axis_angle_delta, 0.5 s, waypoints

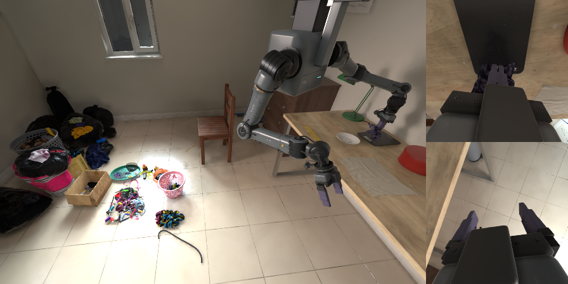R 446 -249 964, 57 0 -82, 0 -100 0, 94. L 343 668 899, 0 0 -100, 72 -70 0, 2. Base. Camera 534 -932 1607, -65 47 -60, 59 81 0

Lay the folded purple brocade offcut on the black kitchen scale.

right position: 0.0 0.0 0.0
left position: 2.6 4.3 -3.2; rotation: 0.62 -0.54 0.57 14.6; gripper: 0.3
base: 0.0 0.0 0.0
